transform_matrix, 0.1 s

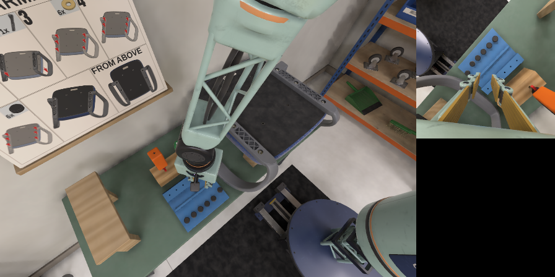R 425 -607 123, -1 -4 -100, 57 -82 2, 36. Base. Camera 544 -409 841, -31 -39 -87, -78 63 -1
matrix: 0.820 0.572 -0.011 0.425 0.572 -0.820 -0.036 -0.607 -0.030 0.024 -0.999 0.123; gripper: 0.036
base: 0.000 0.000 0.000

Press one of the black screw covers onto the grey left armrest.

matrix: 0.904 0.428 -0.013 0.411 0.428 -0.904 -0.023 -0.593 -0.022 0.015 -1.000 0.116
